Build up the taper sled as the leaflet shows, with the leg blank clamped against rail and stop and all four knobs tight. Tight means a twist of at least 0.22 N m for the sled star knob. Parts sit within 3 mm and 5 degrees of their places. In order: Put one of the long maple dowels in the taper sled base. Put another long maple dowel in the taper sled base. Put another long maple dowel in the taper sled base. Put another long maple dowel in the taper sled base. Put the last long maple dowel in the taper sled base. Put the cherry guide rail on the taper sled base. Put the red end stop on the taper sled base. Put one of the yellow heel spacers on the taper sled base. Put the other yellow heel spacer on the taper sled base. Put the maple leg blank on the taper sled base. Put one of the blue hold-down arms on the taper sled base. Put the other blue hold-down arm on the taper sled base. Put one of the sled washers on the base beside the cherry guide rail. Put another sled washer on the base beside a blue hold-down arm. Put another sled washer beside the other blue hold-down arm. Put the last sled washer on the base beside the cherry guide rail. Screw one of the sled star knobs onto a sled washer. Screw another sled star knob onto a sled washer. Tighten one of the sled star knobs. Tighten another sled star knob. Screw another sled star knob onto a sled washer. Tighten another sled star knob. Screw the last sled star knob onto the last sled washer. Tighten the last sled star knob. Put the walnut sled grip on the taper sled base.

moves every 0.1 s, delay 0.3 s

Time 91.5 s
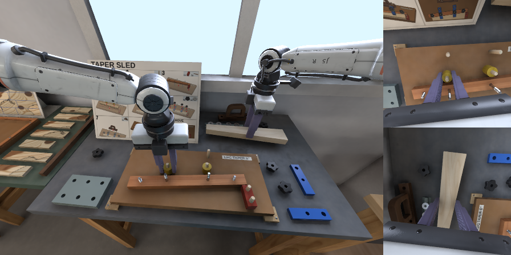C542 R557602352500600500485500401046e593517289 L483605312500600500600500502030e414515294

R500496500 L499497500
R500480500 L498481500e497489495
R499461499 L495465501e493482490
R497450497 L478467506e479488485
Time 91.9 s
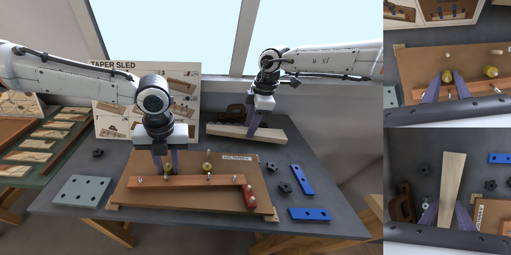C542 R557602352500600500485500401046e593517289 L483605312500600500600500502035e414515294

R494449494 L460479511e466497481
R484456484500499500500 L450487514e462503478
R474467471500498500500 L448491513e463506477
R469481463499498500500 L447492513e466508477
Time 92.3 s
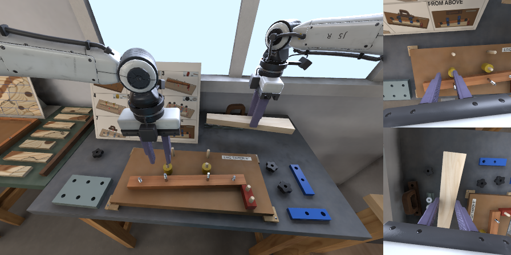C542 R556585352500600500485500401046e593511287 L476593314500600501600500502035e409510290

R465492461499497500500 L447492514e471508478
R463501460499497500500 L448493515e475507478
R463505459499498500500 L448493515
R463507458499498501500e491489496 L448492515
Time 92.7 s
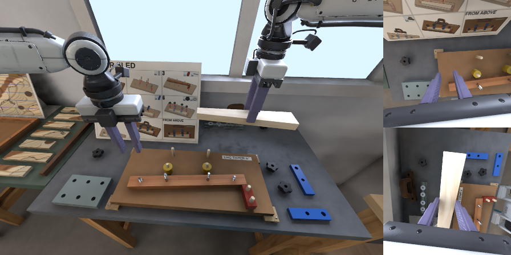C542 R544573339500600500488500401046e593501282 L453589320501600500600499502035e392513280

R463507459500497501500 L447492514
R464506460500497500500 L448493514
R463506459499498500500 L451495514
R463507459499498501500 L464504510e494504493
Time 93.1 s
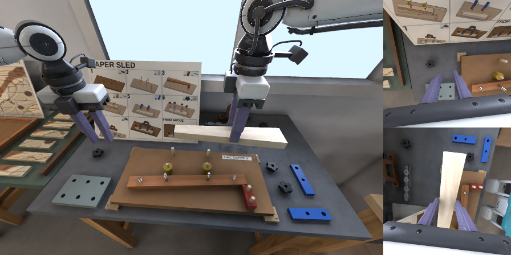C542 R528575320500600500492500400046e590496279 L430585327501600500600499502035e382516270

R464510460499497501500 L478512506
R469518465 L490509503
R475527472500498500500e473499506
R484533483e477503507
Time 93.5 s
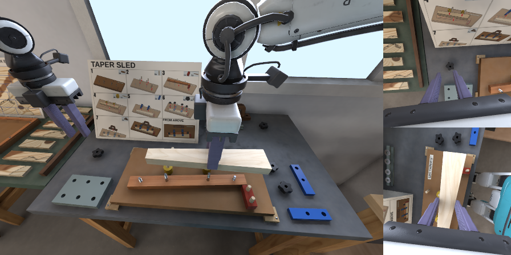C542 R512578302500600500495500400046e582492279 L412585331501600500600499502035e377520265

R492532491e485508509
R498519497e494507506
R500505500e499502502
hold
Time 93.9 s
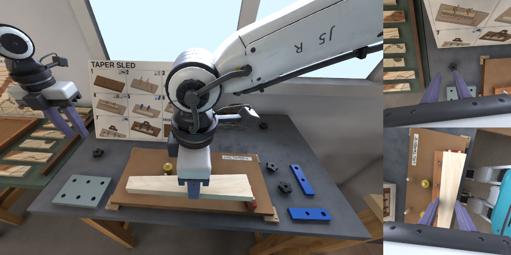C542 R503591292501600500498500400046e570491282 L410587332500600500600500502035e377521265

R500499500
R500501500 L500501500
R500506500
R500512500
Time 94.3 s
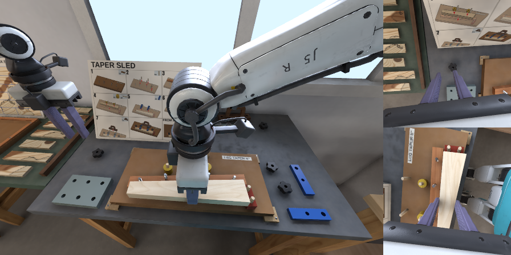C542 R502594291500600500498500400046e569493284 L410587332500600500600500502035e376521265

R500515501
R500514501
R501508501
R503503502
